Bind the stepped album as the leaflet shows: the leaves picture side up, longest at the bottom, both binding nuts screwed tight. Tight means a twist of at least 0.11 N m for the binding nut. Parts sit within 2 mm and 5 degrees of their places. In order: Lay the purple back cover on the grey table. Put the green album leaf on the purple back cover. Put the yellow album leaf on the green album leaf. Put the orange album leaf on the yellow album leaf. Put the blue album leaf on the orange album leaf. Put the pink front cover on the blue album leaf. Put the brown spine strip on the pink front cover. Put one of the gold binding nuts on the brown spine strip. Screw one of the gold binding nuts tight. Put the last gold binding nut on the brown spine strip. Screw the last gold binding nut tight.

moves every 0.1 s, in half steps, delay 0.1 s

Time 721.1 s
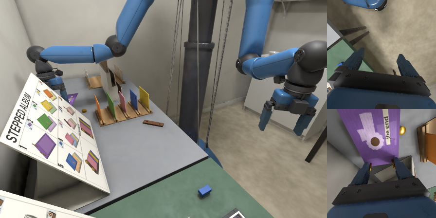C530 R378594419514598488598487512069e445532452 L594579355500600500598500479094e594544432

R506450532505564491500
R504454524504566494500
R504460518505564496500
R504466514505564498500
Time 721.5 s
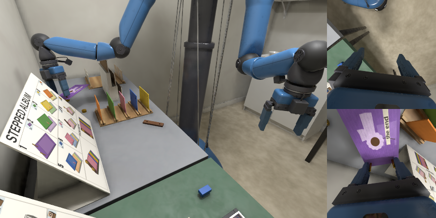C530 R380584426513598485591482463069e448535456 L594579355500600500598500479094e594544432

R508474512508564499500
R513484514510564502500
R517488514512564503500
R527492521513562505500
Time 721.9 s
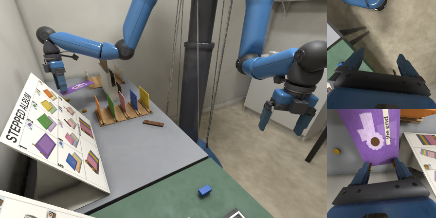C530 R382579429505599487562486423069e453537458 L594579355500600500598500479094e594544432

R536494526513560505500
R542494530512554503500
R540494530511544504500
R532496523508532503500
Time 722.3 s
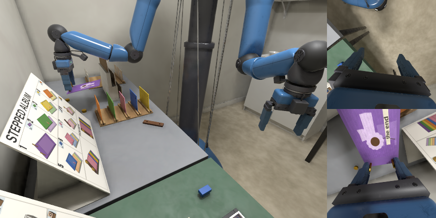C530 R389577434497600495524496403069e463541460 L594579355500600500598500479094e594544432

R522498514504520500500
R510498509
R503500503
hold
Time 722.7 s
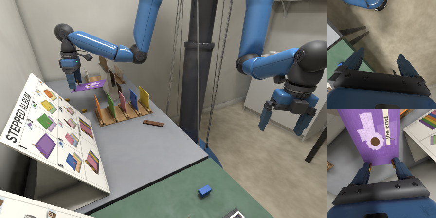C530 R393577438496600499512499401069e468543462 L594579355500600500598500479094e595544432

hold
hold
B500505500
B500514501
B500524502
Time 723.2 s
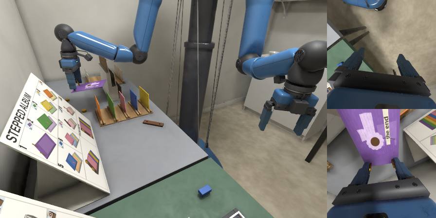C530 R394577437496600499512499401069e469543461 L595579355500600500598500479094e595544431

B500532502
B501541502
B501548503
B500553503
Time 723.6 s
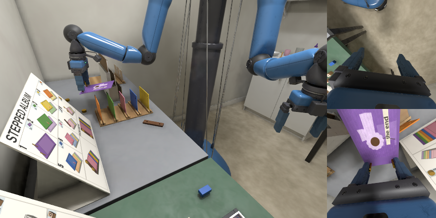C530 R407577433496600499512499401069e482543458 L609579353500600500598500479094e609544429

B500556503
B500559504
B500560504
B501559504
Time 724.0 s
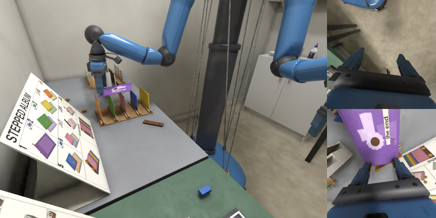C530 R432577426496600499514499401069e507543452 L634579348500600500598500480094e633544424

B501556503
B500552503
B500546503
B501539503
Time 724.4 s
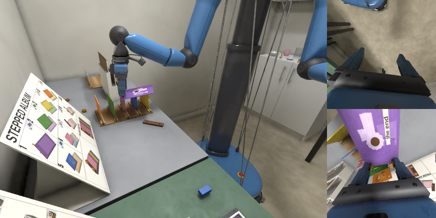C530 R458577420496600499515499401069e531543446 L661579343500600500598500481094e658544419

B500531502
B500523501
B500513500
hold
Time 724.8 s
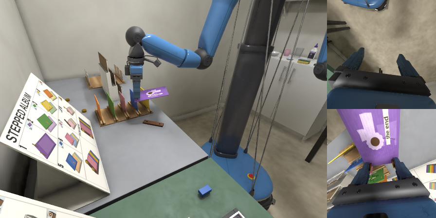C530 R472577416496600499515499401069e546543443 L676579341500600500598500482094e673544417

hold
R499508498500506500500
R509510491503514501500
R525514482503526503500
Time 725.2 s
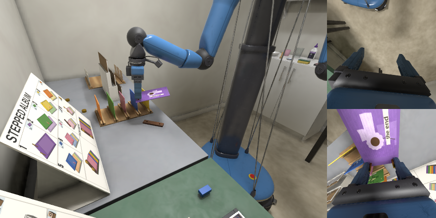C530 R472578416496600499513499401069e547543443 L676579341500600500598500482094e674544417

R535522476503538503500
R544532467503548503500
R549538463503556501500
R555544462503560501500
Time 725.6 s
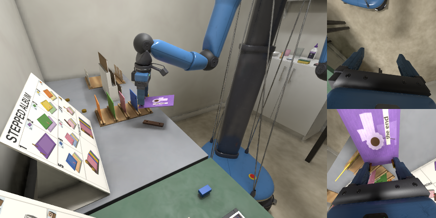C530 R480583410494600503486502401069e552544443 L676579341500600500598500482094e674544417

R559546461503560503500
R561546460505560506500
R564546461506560508500
R559546465505556511500
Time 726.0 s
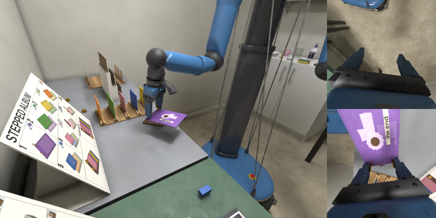C530 R492593402494599510443504418069e559545444 L676579341500600500598500482094e674544417

R551546471506550513500
R538546477504538509500
R527544482503528507500
R515536489502516504500
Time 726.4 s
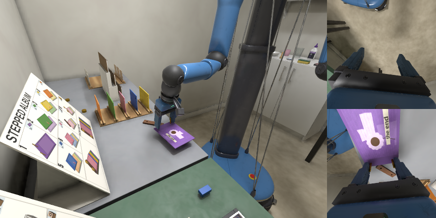C530 R504603395490598517417501444069e562545445 L676579341500600500598500482094e674544417

R507528497501506502500
R502516499
R500508500
hold
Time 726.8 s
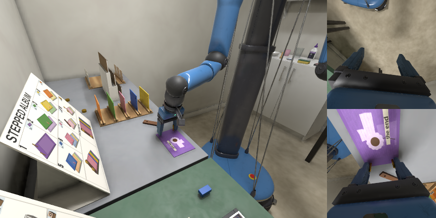C530 R506610393489598519413500451069e562545444 L676579341500600500598500482094e674544417

hold
hold
R500500500
hold
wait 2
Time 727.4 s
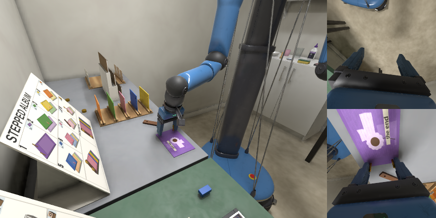C530 R506610393489597519413500451069e562545444 L676579341500600500598500482094e674544417

hold
hold
hold
hold
R500500500500500500516
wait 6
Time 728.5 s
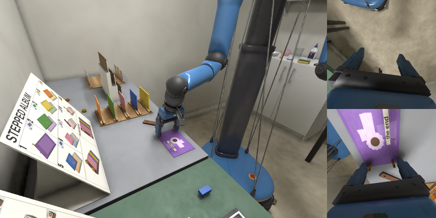C530 R506610393489597519413500451085e562545444 L676579341500600500598500482094e674544417

hold
R500492500 L489498500500506500500
R500484500 L474498501499512503500
R495472502502496499500 L452498500497522503500
R487462506504488498500 L430496500495532504500
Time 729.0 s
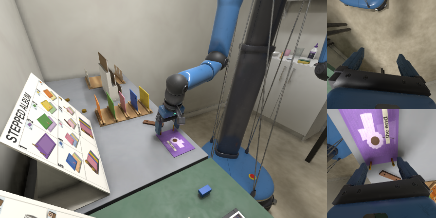C530 R506608393489597519413500450085e562545444 L672579341499600499597501476094e673544417

R475456509509476496500 L412494504496540506500
R462456513513464494500 L399494505498544510500
R448462516516452493500 L391494507499546512500
R441468520520444491500 L390492509497548512500
